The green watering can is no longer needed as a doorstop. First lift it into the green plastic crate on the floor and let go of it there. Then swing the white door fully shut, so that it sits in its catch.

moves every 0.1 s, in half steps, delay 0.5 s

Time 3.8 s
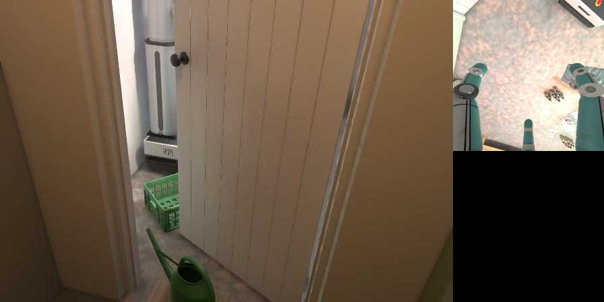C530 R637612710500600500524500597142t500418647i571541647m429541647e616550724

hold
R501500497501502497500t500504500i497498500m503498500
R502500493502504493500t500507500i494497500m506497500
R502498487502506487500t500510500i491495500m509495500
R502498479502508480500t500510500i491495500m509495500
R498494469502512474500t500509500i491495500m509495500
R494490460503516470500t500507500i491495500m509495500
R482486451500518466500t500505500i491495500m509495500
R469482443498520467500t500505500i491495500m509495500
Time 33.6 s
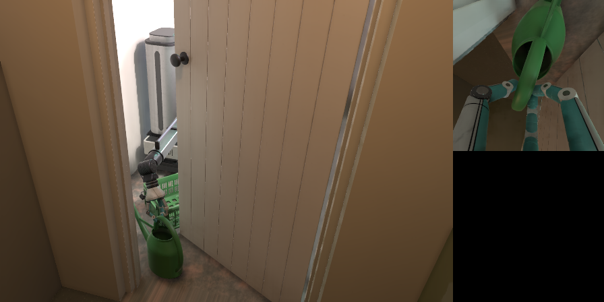C530 R432783578530583453586498552018t500473647i510508642m496511643e420733632

R500444500i497493498m503483495e499456503
R501444502e499456503
R500444500503500503500e499456503
R500446500i498493498m503482494e499456503
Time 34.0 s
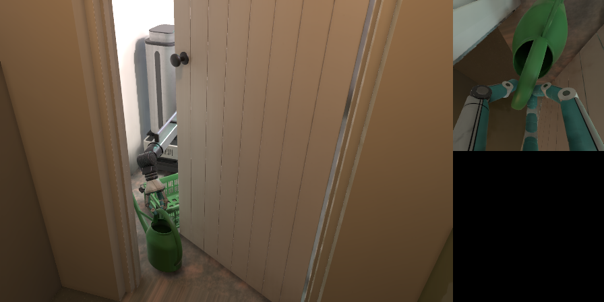C530 R432773579531582451586499552018t500473647i510508642m495510643e419723633

R500444500e499456503
R501446502e499456503
R501446502t500519492i500494498m502482494e499456503
R500444500e499456503
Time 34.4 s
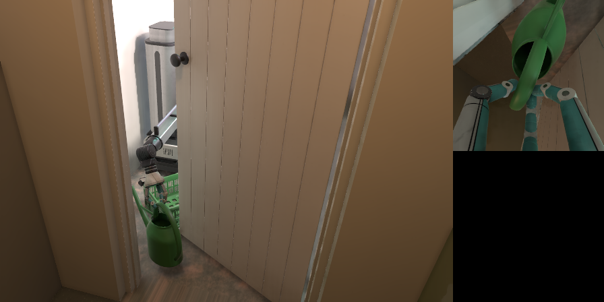C530 R432762579531582452586498552018t500472647i510508642m494509644e420713633

R500444500e499456503
R500444500e499456503
R501446502i501493499e498456501
R501452502e501456497
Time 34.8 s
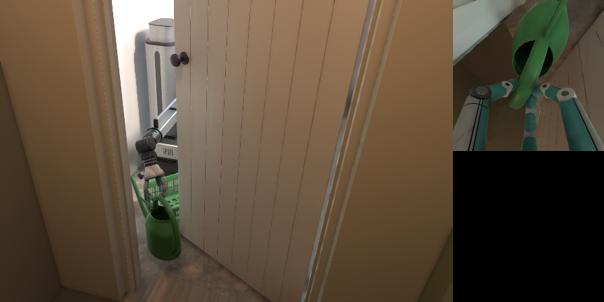C530 R432752579531582451586499552018t500472647i509507642m493509644e420703633

R500462500e503460495
R500476500e502476493
Re499494498
hold
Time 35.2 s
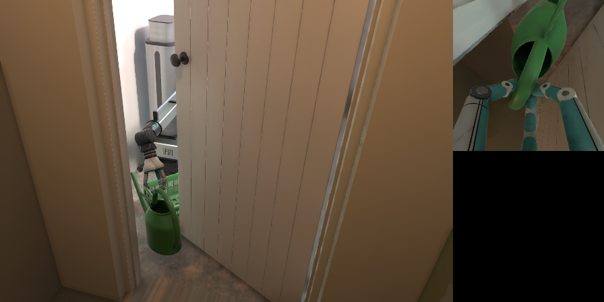C530 R432742578531582451586499552018t500472647i510508642m493509644e420693633

Ri502492498m502483494
hold
hold
R498498507500502500500
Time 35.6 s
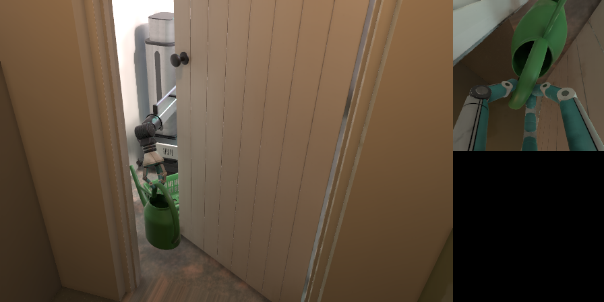C530 R432735579530583453586499552018t500472647i510507642m493509644e420684632

R497498516500504500500
R494498527500508500500t500520491i502493499m501484495
R493498538500514500500
R489498552500520500500
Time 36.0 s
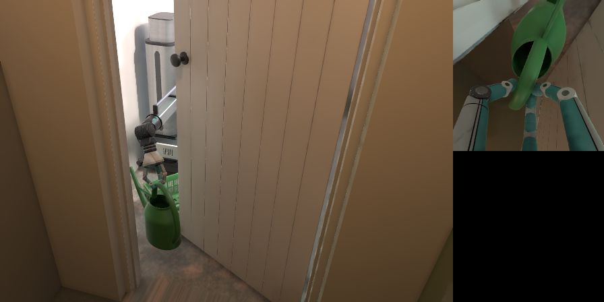C530 R433736579530583453586499552018t500472647i511507642m494508644e420684632

R484500562501524502500
R478500570501528502500t500521491i503492499
R476498571500532500500
R476498569500536500500
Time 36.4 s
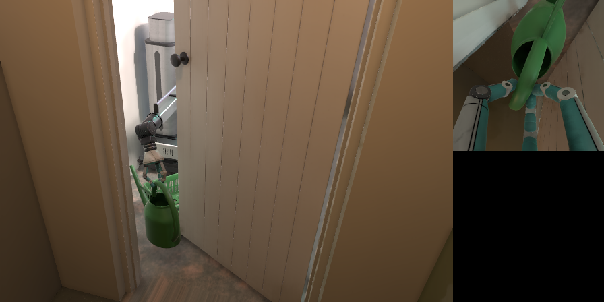C530 R432735582528583452588498548018t500471647i511507642m494508644e420684636

R476500562501536502500
R477500558501536502500
R478500555500536500500
R481498552500536500500
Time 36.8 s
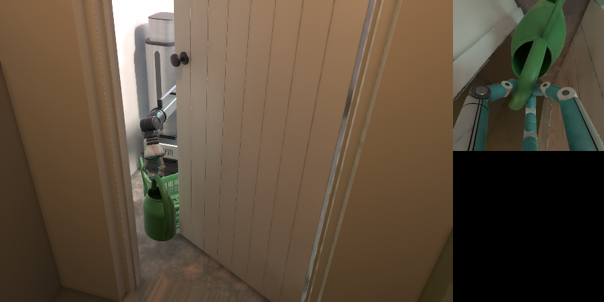C530 R428736594519583448594499533018t500472647i511507642m494508644e422684651

R484500549500536500500
R487500546501536502500
R489500545501536502500
R491500545500538500500
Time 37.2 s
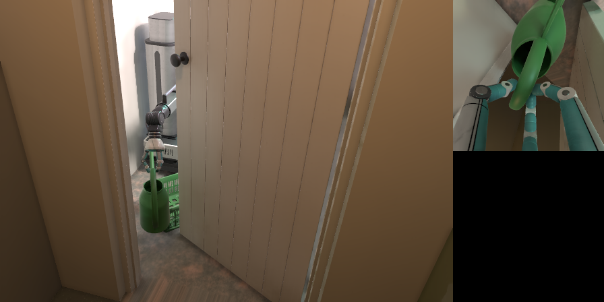C530 R422735609503583444600499504018t500472647i511507642m494508644e426684666

R494500546500538500500
R496500545500536500500
R500500546501536502500
R504500547501536502500
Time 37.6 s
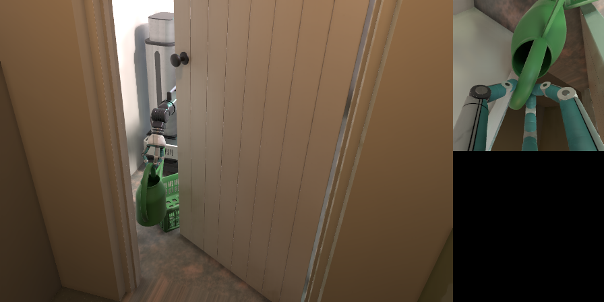C530 R418735619488583445597499477018t500472647i511507642m494508644e430684676

R507500548500536500500
R510500549500536500500
R513500548500536500500
R516500550500536500500
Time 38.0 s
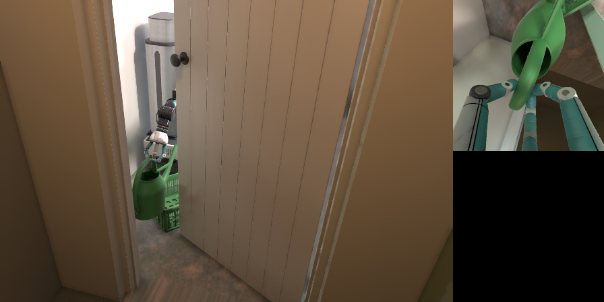C530 R416735629474583450587498452018t500472647i511507642m494508644e436684684

R519500553502536499500
R523500553503536501500
R528500554500536500500
R531500557500538500500
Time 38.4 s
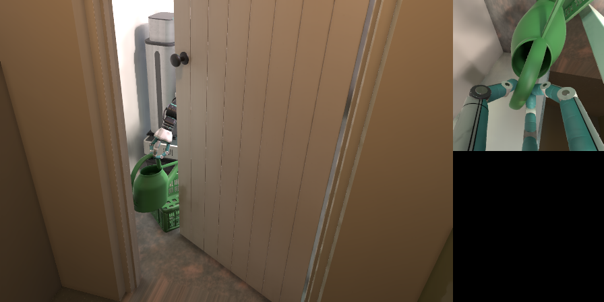C530 R418735639462583459571498430018t500472647i511507642m494508644e444684689

R533500559502538499500
R537500557502536499500
R542500560502536499500
R545500561502536499500
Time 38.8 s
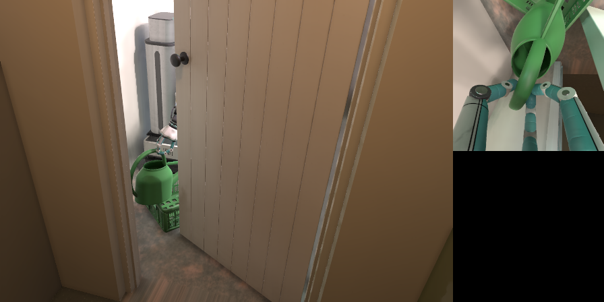C530 R422735651452583471550499414018t500472647i511507642m494508644e452684694

R546500559500534500500
R542500554500530500500
R541500548502526499500
R533500538502522499500
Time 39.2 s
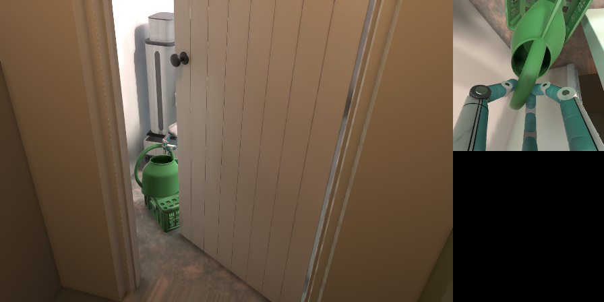C530 R428735662447583483528498404018t500472647i511507642m494508644e461684698

R526500529502518499500
R517500520502512499500
R512500513500508500500i502492499m500484496
R506500506
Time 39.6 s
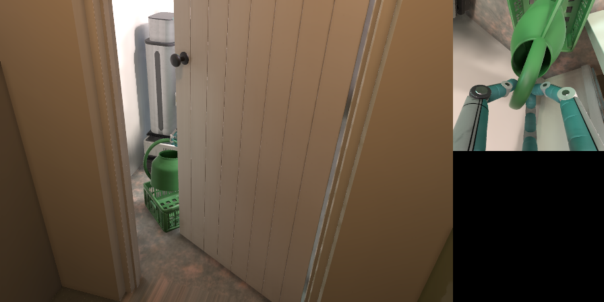C530 R437735675444583496504498400018t500472647i511507642m494508644e470684703

R503500503
R500500500502500499500
R500500500
hold
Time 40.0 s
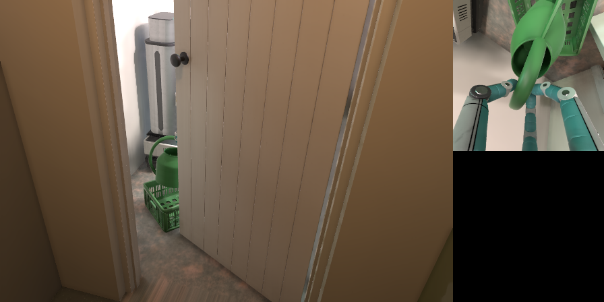C530 R443735682444583505490499401018t500472647i511507642m494508644e475684705

R500506500e501508502
R500516500e501518502
R500526500e501528502
R500536500e499536503
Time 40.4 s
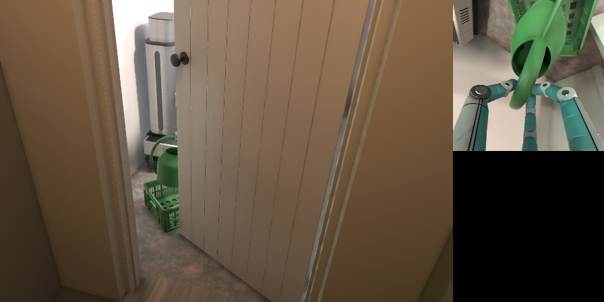C530 R443735683444583505488499401018t500472647i511507642m494508644e475684705

R500548500e497542503
R502556499e494546502
R503556501e497544503
R501554502e499544503
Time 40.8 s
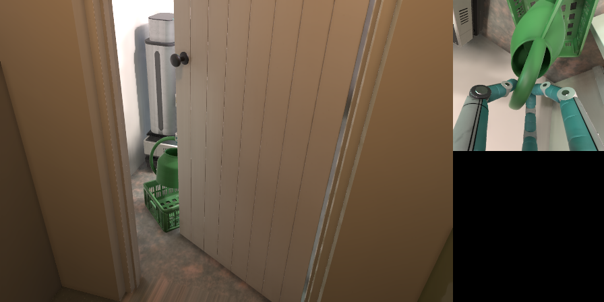C530 R443738683444583506488499401018t500472647i511507643m494508644e475686705

R500552500e499544503
R502550499e500544500
R502552499e500544500
R500552500e498544501
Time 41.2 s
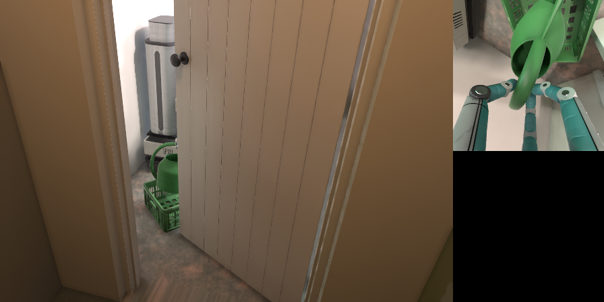C530 R443747683446584505488499401018t500472647i511507643m494508644e475695705

R500550500e498544501
R500552500e499544503
R502554499e498544501
R500554500e498544501
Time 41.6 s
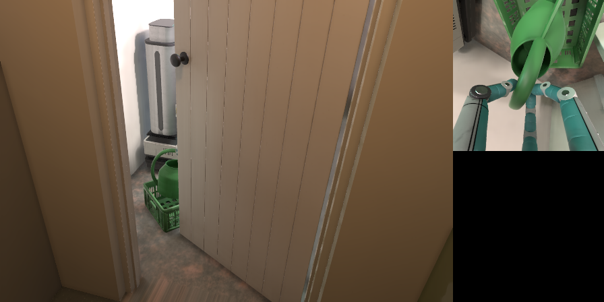C530 R444757683446584505488499401018t500472647i511507643m494508644e475705705

R500550500e501544502
R500550500e501544502
R502552499e501544502
R503548501e501544502
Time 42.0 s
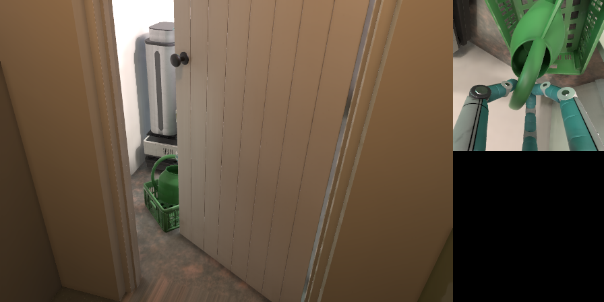C530 R443767683446584505488499401018t500472647i511507643m494508644e475715705

R501540502e504544501
R500528500e504534501
R502514499e500516500
Rm502488496e498504501
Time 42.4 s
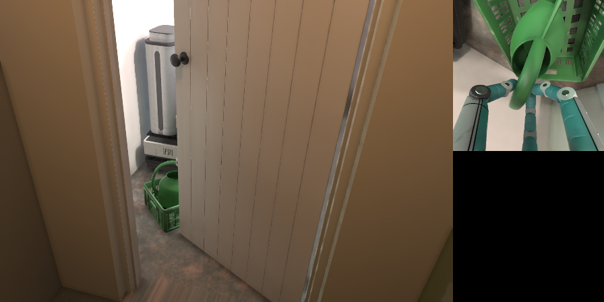C530 R443777683446584505488499401018t500472647i511507643m494508644e475725705

Rt500514495i493496496m512494492
hold
hold
Rt500513496i492494496m508492494
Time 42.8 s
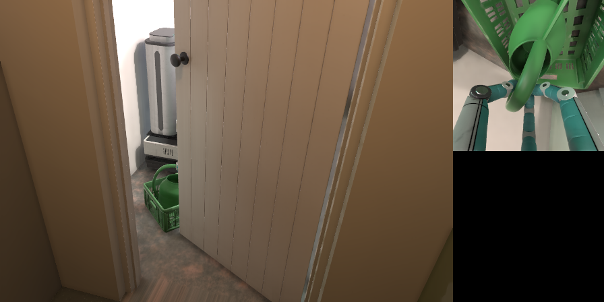C530 R443785683444583506489499401015t500475646i510506642m492504644e475733705

R500502500t500509497i496496498m504494497
Rt500496500i509504502m488503502
Rt500482501i523512504m472513504
Rt500479502i526514504m468515504
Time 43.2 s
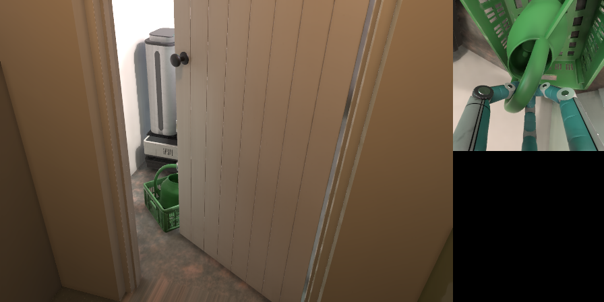C530 R444785683445583505489499401010t500478645i510507642m497505642e475734705

Rt500481502i520511503m474513503
Rt500489501m487506501
Rt500494500m495502500
Rt500497499i502501500m498501500
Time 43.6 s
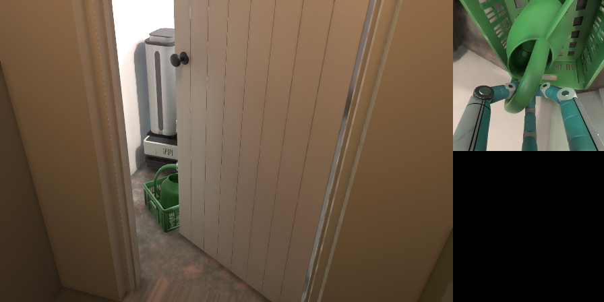C530 R444785683444583506489499401015t500478645i512508643m493507643e475734705

R501496497499500503500t500495499i504502500m496502500
R505492496500500506500t500494499i505503500m495503500
R511486494502500512500
R517476495502500518500t500501500
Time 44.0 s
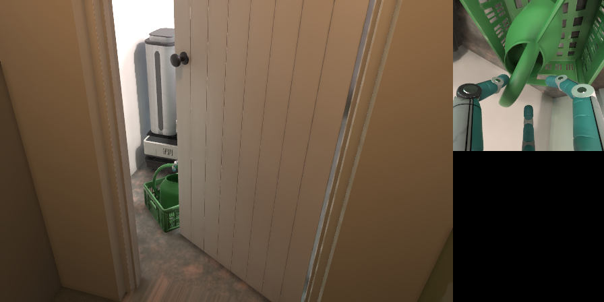C530 R444785683444583506489499401070t500454647i535521647m464521647e475734705

R525466494502500527500t500504501
R532456496503500530500t500501501i500499500m501500500
R537456486503494528500t500503500i497498500m504498500
R536464474501484523500t500505500i496497500
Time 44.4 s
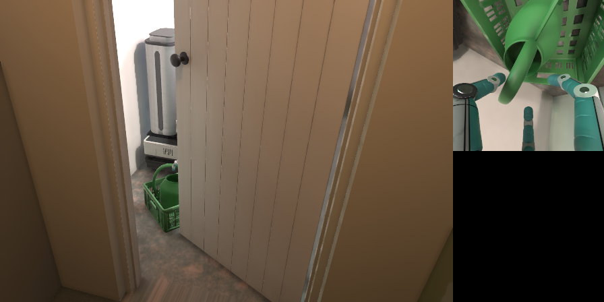C530 R444784683442581506489499401080t500448646i539523647m460523647e477734705

R530478461499474515500i496498500m504497500
R523492455497468505500t500505500i496498500m504497500
R522500451498466501500t500505500i495498500m504497500
R523500453498464501500t500505500i495497500m504498500
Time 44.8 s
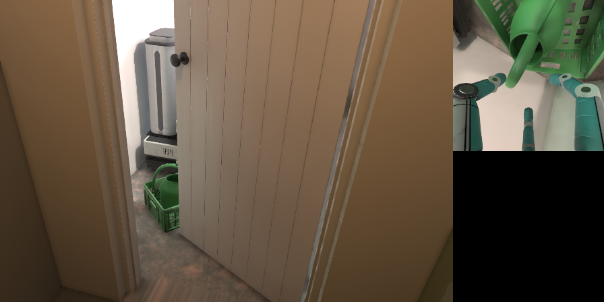C530 R449777682429570507489498401080t500450647i541524647m459524647e488734703

R525500454498464501500t500505500i495497500m505498500
R528496455498464501500t500505500i495497500m505498500
R532496454498464501500t500505500i495497500m505497500
R534494456496464501500t500505500i495497500m504497500
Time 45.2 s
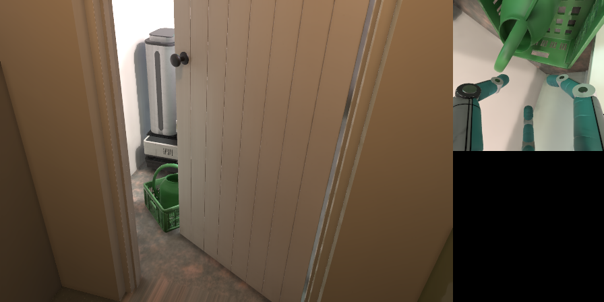C530 R456772673422562491509497400069t500456647i536521647m464521647e497734702

R537492457497466503500t500505500i495497500m504497500
R539492458497466503500t500505500i495497500m504497500
R543492457497464503500t500505500i495497500m505498500
R543490457497464503500t500505500i495497500m505498500
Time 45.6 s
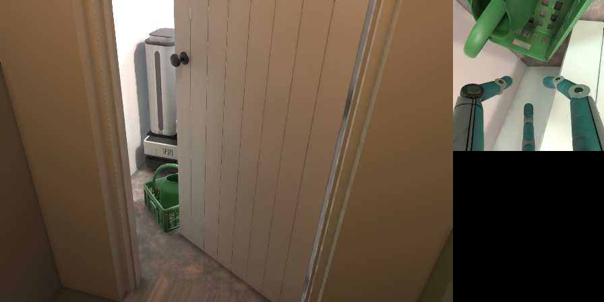C530 R461772663426561473532496405058t500461647i531518647m468519647e499734704

R541488458495464504500t500505500i495497500m505498500
R541486458494466506500t500505500i495497500m504497500
R539480458494466508500t500505500i495497500m504497500
R538478456493466511500t500505500i495497500m504497500
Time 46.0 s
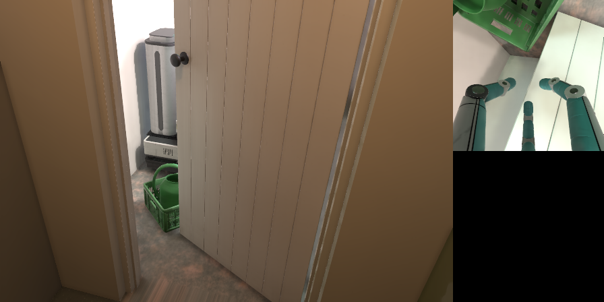C530 R470770652435559451558496418044t500468647i525514647m474515647e502734706

R530476457491470511500t500505500i495497500m505497500
R521476455489476512500t500505500i495497500m505497500
R507482462492484509500t500505500i495497500m505497500
R495490472496492506500t500505500i495497500m505497500
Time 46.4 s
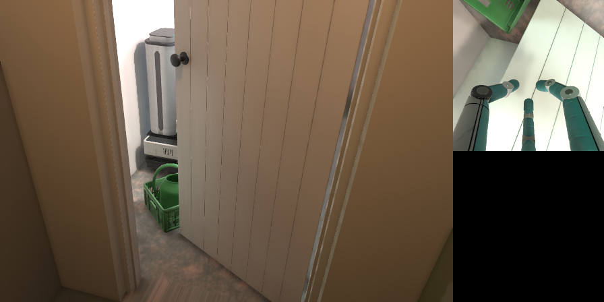C530 R480768642448554434577496436032t500474647i519511647m479512647e503734707

R491494484t500505500i495497500m505497500
Rt500505500i495497500m505497500
Rt500505500i494497500m505497500
Rt500505500i495497499m505497499
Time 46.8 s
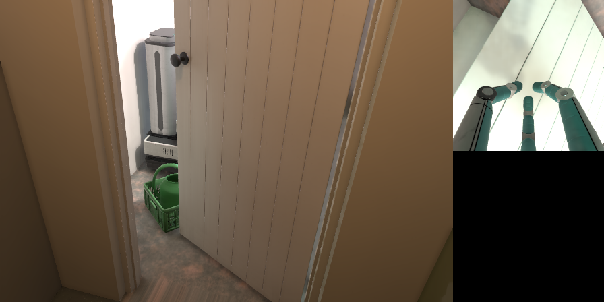C530 R486762632458546422588500453019t500481647i513508647m484509647e504734705

Rt500505500m505497499
R496500495499500498500t500505500m505498499
R489498487t500506499
R479498475499502496500t500505497i492496496m507496496
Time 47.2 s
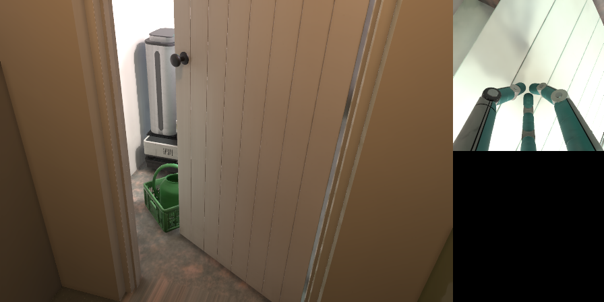C530 R484762629459545420589501454007t500487647i508505647m490506647e502734703

R473500467498504494500t500515491i480488486m520489486
R468500464496504493500t500525483i468481472m531482473
R467500462496502493500t500530478i463479462m536479464
R465500463496500493500m536480464
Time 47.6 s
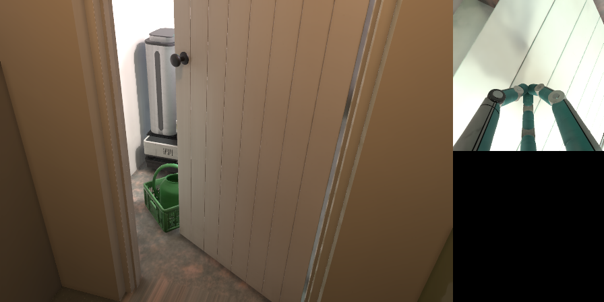C530 R484762629459545420589500454000t500491647i506503648m493504647e502734702

R464500461496500493500
R461500456495502491500
R460500454494502489500
R459500450494500487500
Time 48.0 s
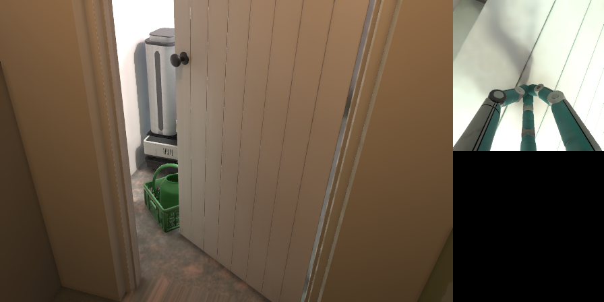C530 R478761622459545420588495453000t500494646i505503647m494503646e498734696

R457500444492500488500
R455500439491502486500
R455500437493502483500
R456498434495502483500
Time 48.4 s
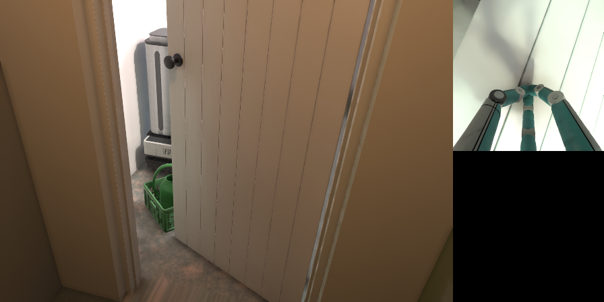C530 R470761613462545419587488452000t500494646i504503647m495503646e490734689

R455498432492502482500
R459498431491502480500
R459500431493502479500
R464498432494502481500
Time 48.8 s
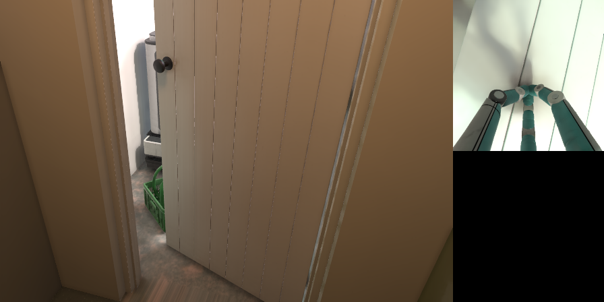C530 R461762601466544417585477452000t500494646i504503647m495503646e481734679

R466498433494504481500
R469500436494504481500
R473500441495502483500
R477498448495502485500
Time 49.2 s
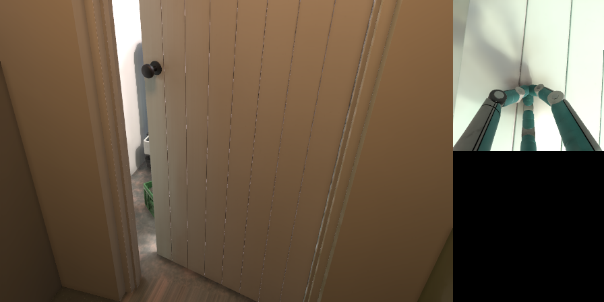C530 R452762586471544415580462453000t500494646i504503647m495503646e471734665

R481498454495502485500
R483500459496502487500
R486500463496502489500
R489498466496502489500
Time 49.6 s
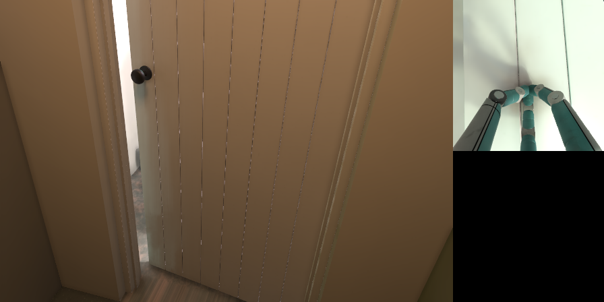C530 R445762572475545414572450453000t500494646i504503647m495503646e462734652

R490500470497500490500
R489500472498500492500
R489500472498502492500
R491500473497502490500
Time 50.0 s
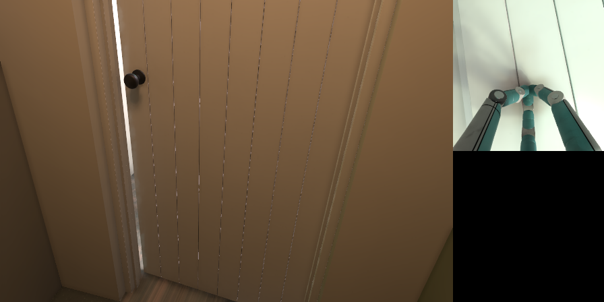C530 R442761563478545413566442453000t500494646i504503647m495503646e456734642

R492500475497502490500
R493500479498500492500
R496500482499500496500
R499500490499500498500
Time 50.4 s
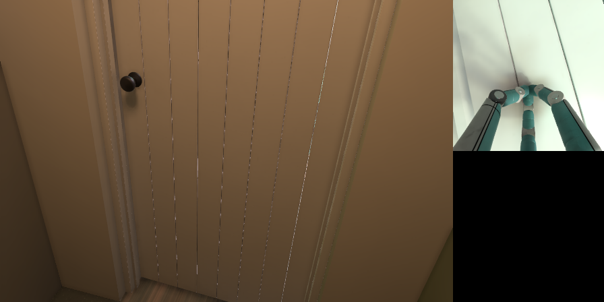C530 R439761556481545413561436454000t500494646i504503647m495503646e453734635

hold
hold
R497500490499500498500
R495500485499500496500
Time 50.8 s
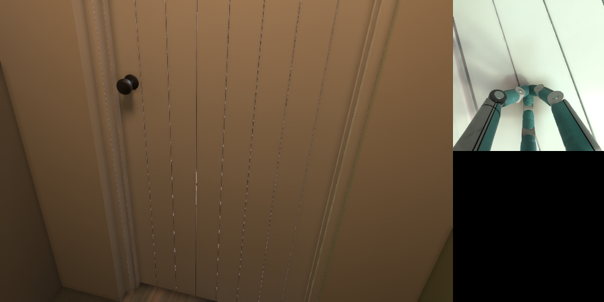C530 R438761550483545412557431454000t500494646i504503647m495503646e450734630

hold
R497500484m535481465
hold
Ri464480463
